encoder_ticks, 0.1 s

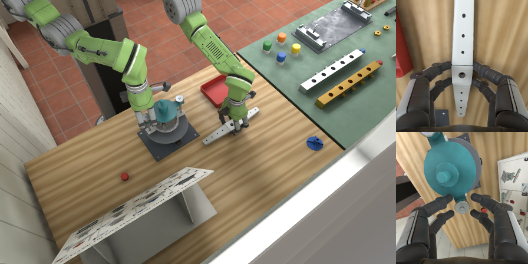R joints -17 -4 63 52 121 146 156, 512 -68 173, -1 0 -100, 95 -31 0, 32, tips 18 -24 146, 18 24 146, -18 25 146, -18 -24 146. L joints 2 32 23 24 151 94 -30, 625 214 15, 0 0 -100, 100 0 0, 36, tips 18 26 146, 18 -26 146, -18 -26 146, -18 26 146. Torso joints 842. Base. Camera 1017 -221 901, -42 30 -85, 58 81 0
1857,2006,2769,2639,3429,3709,3828,32,18,-24,146,18,24,146,-18,25,146,-18,-24,146,2066,2415,2314,2316,3770,3121,1705,36,18,26,146,18,-26,146,-18,-26,146,-18,26,146,842,0,0,2048

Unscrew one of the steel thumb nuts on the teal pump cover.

1858,2005,2774,2635,3429,3708,3811,25,18,-20,146,18,20,146,-18,21,146,-18,-20,146,2066,2408,2321,2319,3768,3126,1704,38,18,27,146,18,-28,146,-18,-28,146,-18,27,146,842,0,0,2048
